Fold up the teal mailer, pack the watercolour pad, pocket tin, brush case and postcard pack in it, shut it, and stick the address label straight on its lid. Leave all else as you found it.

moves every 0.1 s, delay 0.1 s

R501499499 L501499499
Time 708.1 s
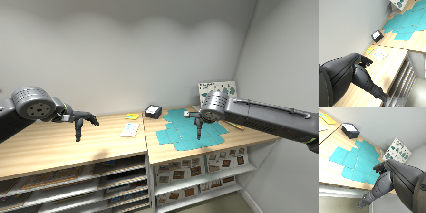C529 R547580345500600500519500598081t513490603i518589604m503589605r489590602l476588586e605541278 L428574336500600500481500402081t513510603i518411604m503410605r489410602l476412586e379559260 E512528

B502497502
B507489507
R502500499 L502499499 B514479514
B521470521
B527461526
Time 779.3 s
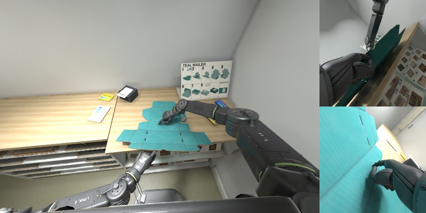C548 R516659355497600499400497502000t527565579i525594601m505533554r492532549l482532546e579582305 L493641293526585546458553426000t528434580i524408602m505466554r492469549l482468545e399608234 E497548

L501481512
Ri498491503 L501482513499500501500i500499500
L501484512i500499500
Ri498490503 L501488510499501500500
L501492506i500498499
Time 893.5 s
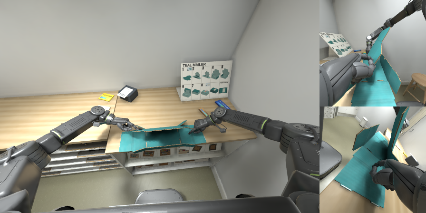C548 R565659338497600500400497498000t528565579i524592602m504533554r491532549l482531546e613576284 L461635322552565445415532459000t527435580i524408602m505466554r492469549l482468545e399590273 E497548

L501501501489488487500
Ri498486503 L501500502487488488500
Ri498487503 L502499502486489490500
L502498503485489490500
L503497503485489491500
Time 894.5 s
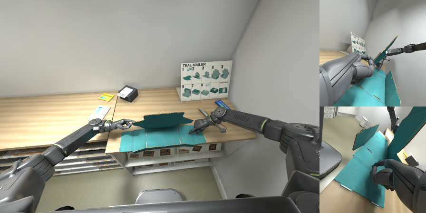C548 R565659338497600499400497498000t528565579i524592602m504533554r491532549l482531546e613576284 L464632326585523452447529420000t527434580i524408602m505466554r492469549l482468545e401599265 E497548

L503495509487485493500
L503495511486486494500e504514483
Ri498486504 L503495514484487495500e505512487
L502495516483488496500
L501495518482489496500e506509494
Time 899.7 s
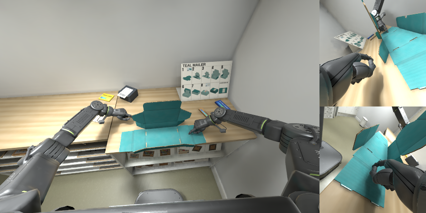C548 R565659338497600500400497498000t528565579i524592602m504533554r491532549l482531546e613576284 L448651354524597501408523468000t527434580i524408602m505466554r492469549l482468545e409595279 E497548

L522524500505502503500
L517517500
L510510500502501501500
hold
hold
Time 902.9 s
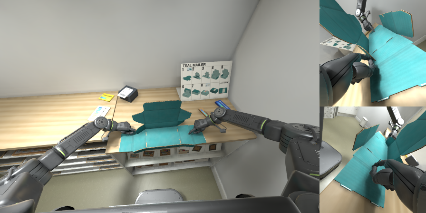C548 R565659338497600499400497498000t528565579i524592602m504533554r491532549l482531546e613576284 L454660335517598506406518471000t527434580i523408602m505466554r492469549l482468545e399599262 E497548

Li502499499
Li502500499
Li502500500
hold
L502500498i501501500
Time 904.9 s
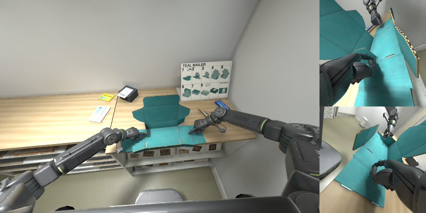C548 R565659338497600500400497498000t528565579i524592602m504533554r491532549l482531546e613576285 L470658325513599510425516436000t527434580i524407602m505466554r492469549l482468545e398603253 E497548

L518496498499482502500
L518496500499482502500
L518496502498481502500i500499499
L518496503498481502500
L518496505498481502500
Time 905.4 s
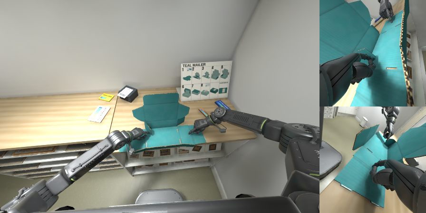C548 R565659338497600500400497498000t528565579i524592602m504533554r491532549l482531546e613576285 L477656326508599510443513419000t527434580i524407601m505466554r492469549l482468545e408612249 E497548

L517497507499482502500i500499500
L516498509499483501500
L515499511499485501500
L514500511499487501500
L511500510499490501500
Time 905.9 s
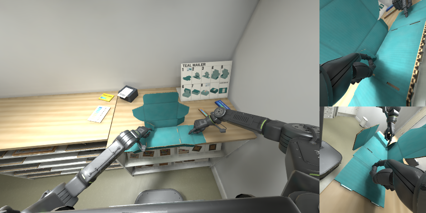C548 R565659338497600500400497498000t528565579i524592602m504533554r491532549l482531546e612576285 L483656329504599510461510408000t527434580i524408602m505466554r492469549l482468545e420619249 E497548

L508500507500493500500
hold
Li501499499
hold
hold
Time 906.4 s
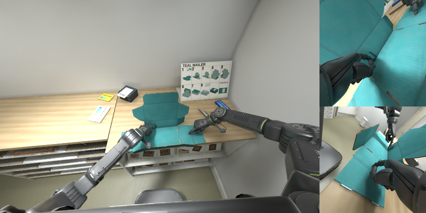C548 R565659338497600500400497498000t528565579i524593602m504533554r491532549l482531546e612576285 L485656331504599510466510407000t527434580i524408602m505466554r492469549l482468545e424621250 E497548

Li500499500
Li500500501
hold
hold
Li500498499
Li500500499
Li500499499
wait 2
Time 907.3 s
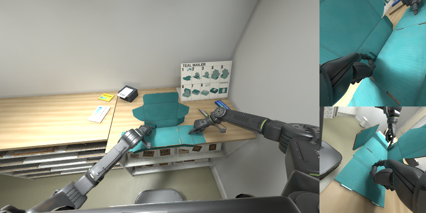C548 R565659338497600500400497498000t528565579i524593602m504533554r491532549l482531546e612576285 L485656331504599510465510407000t527434580i525408602m505466554r492469549l482468545e424621249 E497548

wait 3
Li499498500
Ri497487503
hold
Li500498499
Ri498487504 Li500497499
Ri498486504
Li500498499
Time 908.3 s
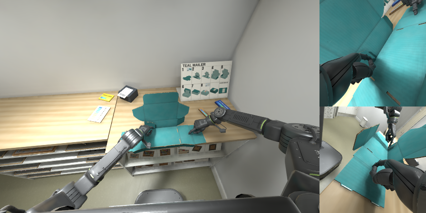C548 R565659338497600500400497498000t528565579i524593602m504533554r491532549l482531546e612576285 L485656331504599510465510407000t527434580i524407602m505466554r492469549l482468545e424621250 E497548

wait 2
L497498496500503500500i500498498
L494497492500506500500i499499499
L489498489501511500500i499500499
L485500488501516500500
Ri498486504 L482502490502519499500
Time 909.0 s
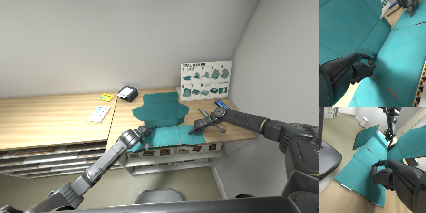C548 R565659338497600500400497498000t528565579i524593602m504533554r491532549l482531546e612576285 L483655328504599510458511410000t527434580i524407601m505466554r492469549l482468545e418618248 E497548

L479503492502521498500i500501500
L479504494502521498500i501500500
L478504495502521498500i501501501
L478505497501521498500
L478505499501521497500
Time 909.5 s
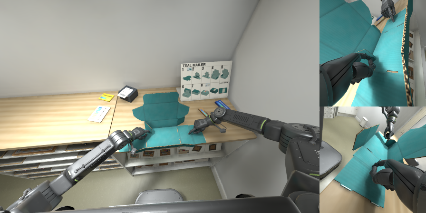C548 R565659338497600500400497498000t528565579i524592602m504533554r491532549l482531546e613576285 L475657325509599511434514426000t527434580i524408601m505466554r492469549l482468545e404608250 E497548

L477505503501521497500
L476504505501520497500
L475501504502515498500
L474498501501509498500
L474495497501503499500
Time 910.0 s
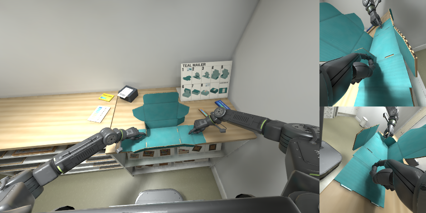C548 R565659338497600499400497498000t528565579i524592602m504533554r491532549l482531546e613576284 L465658326515598510417518447000t527434580i524408602m505466554r492469549l482468545e395598255 E497548

L474493496500499499500
L478493495500497500500
L483494495500497500500
L490496496
Ri498487504
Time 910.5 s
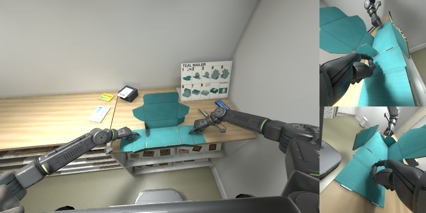C548 R565659338497600500400497498000t528565579i524592602m504533554r491532549l482531546e613576285 L457656324515598511419519445000t527434580i524408602m505466554r492469549l482468545e390593251 E497548

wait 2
L500500500
Ri498488503
L498500498500501500500
L494501495499504500500e496493501
L489502491499509501500
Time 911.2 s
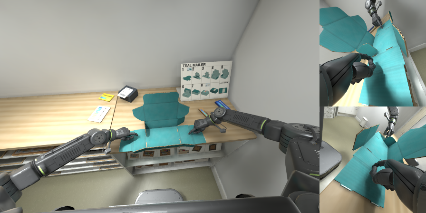C548 R565659338497600500400497498000t528565579i524592602m504533554r491532549l482531546e613576285 L456656324516598511419519445000t527434580i524408602m505466554r492469549l482468545e389592251 E497548

L483502486499514501500
L479502482499517501500
L477502481500519500500
L480503478500518500500
L487503473500517500500
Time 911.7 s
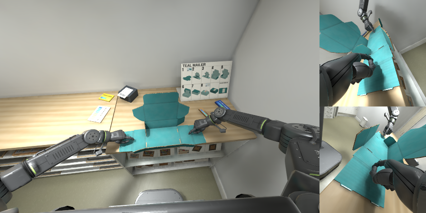C548 R565659338497600500400497498000t528565579i524592602m504533554r491532549l482531546e613576285 L448657318516598507409517463000t527434580i524408602m505466554r492469549l482468545e386588249 E497548

L495503467499515500500
L501504463499514500500
L507503463499512500500
L515503467500509500500
L521502474
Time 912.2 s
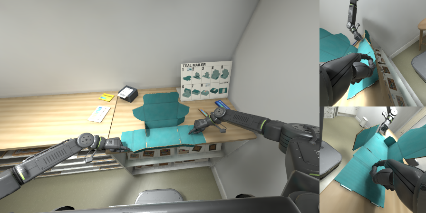C548 R565659338497600500400497498000t528565579i524592602m504533554r491532549l482531546e613576285 L447658304517598503403517481000t527434580i524408602m505466554r492469549l482468545e384586244 E497548

L523502482
L520502488
hold
hold
hold
